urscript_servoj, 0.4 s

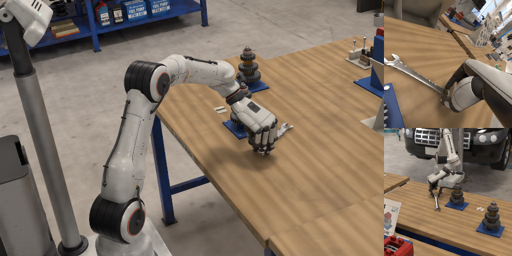R joints -36 29 88 -64 84 86, 630 242 25, 0 0 -100, 53 -85 0, 9, tips 22 45 176, 22 88 178, 10 61 96, -14 58 85, -30 57 77. Torso joints 380. Base. Camera -118 -1071 998, 31 81 -50, 91 -41 -10
servoj([-0.6215, 0.5112, 1.5347, -1.1137, 1.4638, 1.4995])
rq_move(239)
set_thumb([0.022, 0.045, 0.176])
set_index([0.022, 0.088, 0.178])
set_middle([0.010, 0.061, 0.096])
set_ring([-0.014, 0.058, 0.085])
set_little([-0.030, 0.057, 0.077])
set_torso([0.380])
set_base([0.000, 0.000, 0.0000])

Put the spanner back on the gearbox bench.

servoj([-0.6421, 0.4020, 1.6970, -1.1066, 1.4923, 1.5981])
rq_move(255)
set_thumb([0.023, 0.058, 0.173])
set_index([0.024, 0.074, 0.175])
set_middle([0.010, 0.062, 0.090])
set_ring([-0.015, 0.059, 0.081])
set_little([-0.030, 0.059, 0.073])
set_base([0.000, 0.000, -0.0001])
